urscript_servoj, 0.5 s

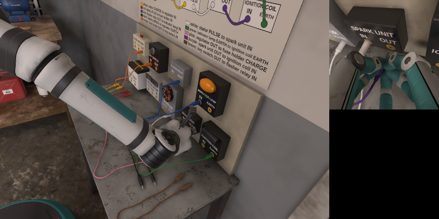R joints 51 47 84 75 58 42, 646 -402 73, 80 31 -52, -36 -44 -82, 7, tips 0 -11 144, 9 -3 144, 6 8 144, -5 13 145, -12 -8 145. Torso joints 563. Base. Camera 216 -711 553, 59 55 -59, 71 -70 5
servoj([0.8949, 0.8193, 1.4723, 1.3124, 1.0060, 0.7268])
rq_move(244)
set_thumb([0.000, -0.011, 0.144])
set_index([0.009, -0.003, 0.144])
set_middle([0.006, 0.008, 0.144])
set_ring([-0.005, 0.013, 0.145])
set_little([-0.012, -0.008, 0.145])
set_torso([0.563])
set_base([0.000, 0.000, 0.0000])

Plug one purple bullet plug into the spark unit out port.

servoj([0.8909, 0.8251, 1.4703, 1.3381, 0.9965, 0.7061])
rq_move(255)
set_thumb([0.000, -0.006, 0.141])
set_index([0.002, -0.001, 0.139])
set_middle([0.001, 0.002, 0.139])
set_ring([-0.001, 0.003, 0.139])
set_little([-0.003, -0.001, 0.139])
set_base([0.000, 0.000, -0.0001])
